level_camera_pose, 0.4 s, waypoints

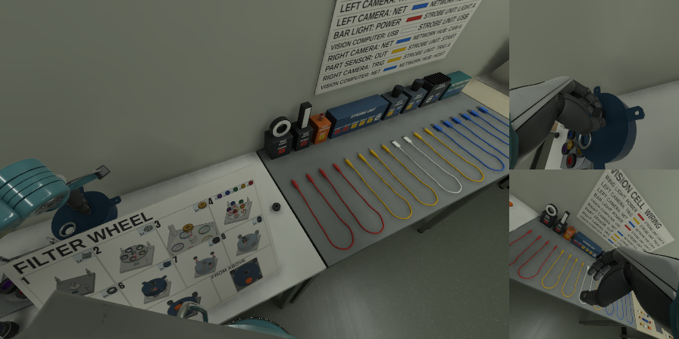R 507 277 259, 0 100 0, -21 0 98, 34, tips 15 22 125, 24 72 125, 6 71 125. L -405 482 265, 0 100 1, 81 1 -59, 17, tips 15 -30 124, 24 -62 125, 5 -62 125. Base. Head 10 52. Camera 620, 0 79 61, 100 0 0
R627569315500600500479500598034t500500500i500500500m500500500 L399620316500600501581501441017t500500500i500500500m500500500 B500500500 E500500

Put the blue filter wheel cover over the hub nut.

L379619301500600500599500485002t504469487i497516494m500515493
